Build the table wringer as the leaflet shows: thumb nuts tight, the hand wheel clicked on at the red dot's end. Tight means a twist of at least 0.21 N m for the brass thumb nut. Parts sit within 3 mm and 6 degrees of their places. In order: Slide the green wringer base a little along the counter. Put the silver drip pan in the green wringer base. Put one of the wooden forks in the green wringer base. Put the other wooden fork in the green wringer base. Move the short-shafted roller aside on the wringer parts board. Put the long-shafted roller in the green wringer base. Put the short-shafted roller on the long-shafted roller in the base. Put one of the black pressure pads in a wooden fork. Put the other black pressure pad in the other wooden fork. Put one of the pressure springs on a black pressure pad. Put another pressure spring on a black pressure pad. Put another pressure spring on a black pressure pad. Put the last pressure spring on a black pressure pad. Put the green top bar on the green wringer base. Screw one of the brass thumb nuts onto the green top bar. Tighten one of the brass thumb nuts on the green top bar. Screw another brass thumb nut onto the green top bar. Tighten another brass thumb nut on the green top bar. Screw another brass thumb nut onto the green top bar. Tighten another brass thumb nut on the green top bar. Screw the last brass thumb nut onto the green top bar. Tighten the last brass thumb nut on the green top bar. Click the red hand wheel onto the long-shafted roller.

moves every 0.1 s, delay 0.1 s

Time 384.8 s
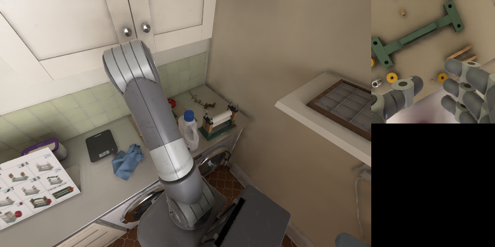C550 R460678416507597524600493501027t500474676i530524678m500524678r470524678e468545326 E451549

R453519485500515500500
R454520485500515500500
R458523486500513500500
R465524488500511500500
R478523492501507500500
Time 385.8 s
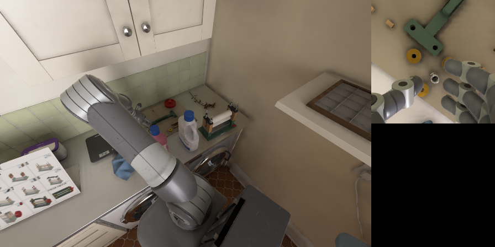C550 R432697407515597522595492469027t500474676i530524678m500524678r470524678e444561322 E451549

R501500500498492501500
R502499500495483501500
R503498501493474501500
R501497501491468501500
R501497500491466499500e530493523
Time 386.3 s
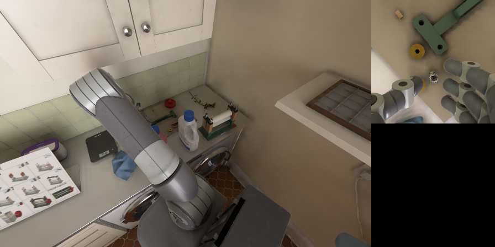C550 R432696406508598517600492500027t500474676i530524678m500524678r470524678e453557329 E451549

R501497500491465498500
R502497500490464497500
R501497500491463496500
R501498500492463494500
R500498499492464493500
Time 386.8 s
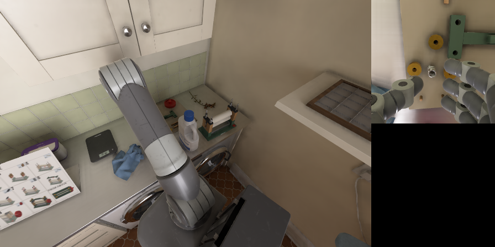C550 R433694405507600505575492565027t500474676i530524678m500524678r470524678e463558338 E451549

R500498499494464492500
R500498499495464492500
R500499498496466491500
R500501499498470492500
R500506499499480494500
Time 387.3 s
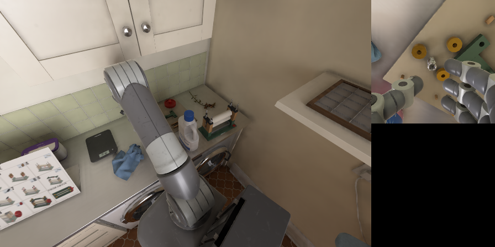C550 R434694405520598504516493598027t500474676i530524678m500524678r470524678e461560339 E451549

R500510500500489497500
R500507500
hold
hold
hold
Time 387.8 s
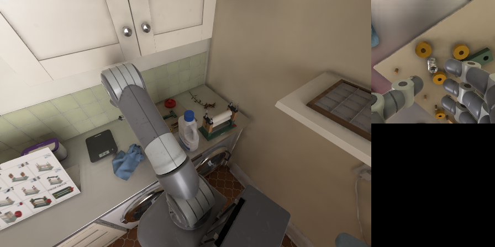C550 R434696405523597507501493600027t500474676i530524678m500524678r470524678e460561339 E451549

R500510501500500499500
R500520501
R500523501
R500518500
R500512499
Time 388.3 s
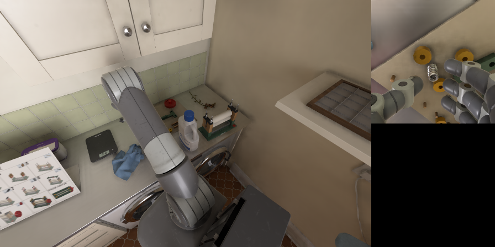C550 R435704405525597507501493600027t500474676i530524678m500524678r470524678e457567342 E451549

R500507499
R500505500
R500503500
R500501500
hold
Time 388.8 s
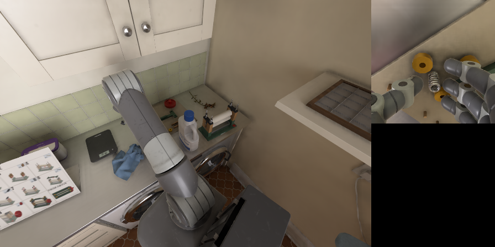C550 R435708405524597507501493600027t500474676i530523678m500524678r470524678e457568343 E451549

hold
Rt500505500i500496500m500495500r500495500
hold
Rt500505500i500496500m500495500r500495500
Rt500505500i500496500m500495500r500495500
Rt500505500i500496500m500495500r500495500
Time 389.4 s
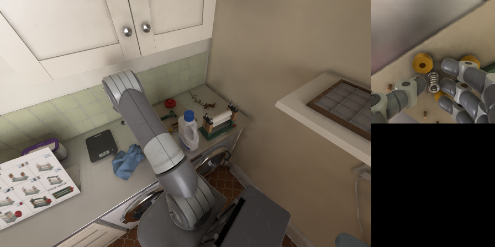C550 R435708405524597507501493600016t500479676i530519678m500519678r470518678e457568343 E451549

Ri500496500
Rt500505498i500499500m500497499r500498499
Rt500515493i500494497m500491496r500494497
R500499500t500523488i500490495m500486494r500489495
R500496500t500519491i500492497r500491497
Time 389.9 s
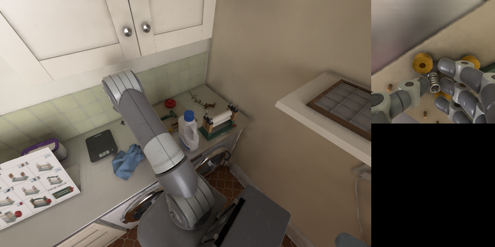C550 R435707405524597507501493600010t500487673i530511675m500520679r470510675e457568343 E451549

R500492500i500494498m500481493r500494498
R500487500t500512495m500478492
R500481500t500510496i500499500r500499500
R500475500t500509497
R500479500t500509497i500501501m500479493r500501501
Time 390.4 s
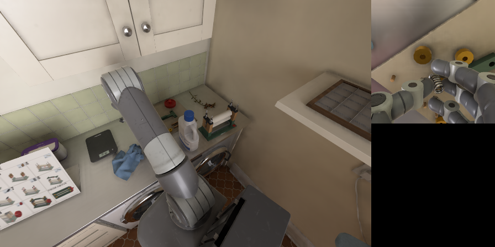C550 R434699405524597507501492600010t500488673i530506674m500521679r470504674e459563340 E451549

R500490499t500508497i500502501m500484494r500502501
Rt500506498i500503502m500485495r500503501
Rt500504499i500503502m500487496r500503502
Rt500502500i500503502r500504502
R506498502500502500500t500501500i500504501m500489496
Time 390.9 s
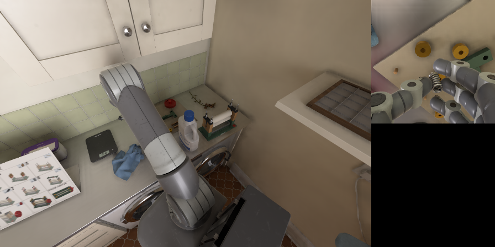C550 R434696405524597507501493600011t500486675i530509676m500520679r470508676e459562339 E451549

R516495504500506500500t500501500i500504501m500490497r500504501
R528492507500510500500t500501500m500492498e515493505
R539489510500514500500t500501500i500503501m500493498r500503501
R545486512500516499500t500501499m500494498
R547486512500517499500t500501499r500502501
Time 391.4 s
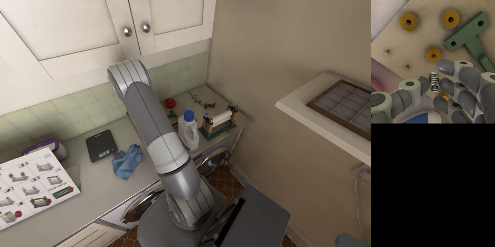C550 R451691409526597502521492597012t500483676i530514677m500518679r470512677e467558341 E451549

R548485512500517499500m500495498
R550485513499517499500t500503499m500494498
R549485513499517499500t500506498i500499500m500493498r500498500
R548485513500517499500t500508497i500498499m500492497r500497499
R547485513500516499500
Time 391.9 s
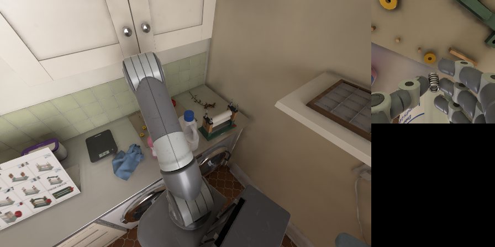C550 R478683415526596493552492585012t500483676i530514677m500518679r470512678e477555344 E451549

R549485512499516499500
R549486512499516499500t500505498
R549486512500515499500m500491497
R550485511500514499500
R549484510500513499500
